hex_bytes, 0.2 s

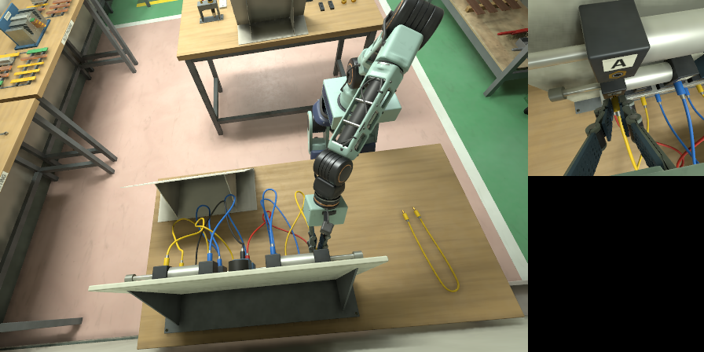R 71 759 140, -11 87 -48, -98 -17 -9, 13. Base. Camera 967, -10 89 45, 99 11 0

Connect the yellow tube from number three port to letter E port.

82680080B800800800FFF800800800
